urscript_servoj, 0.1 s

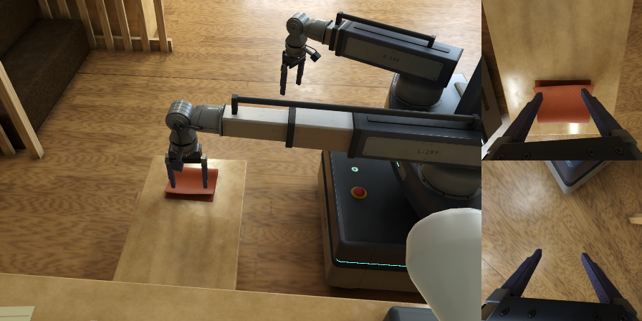R joints 28 6 6 0 -90 12, 414 -363 351, 0 0 -100, 64 77 1, 80. L joints -3 122 132 0 -90 -83, 703 131 351, 0 0 -100, 100 7 0, 78. Torso joints 100. Camera 508 859 1186, 5 -70 -71, -100 -8 0
servoj([0.4900, 0.006, 0.006, 0.0049, -1.5675, 0.2096]) # right
rq_move(0) # right
servoj([-0.0601, 0.122, 0.132, -0.0029, -1.5710, -1.4442]) # left
rq_move(7) # left
set_torso([0.100])

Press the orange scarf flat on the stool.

set_torso([0.097])
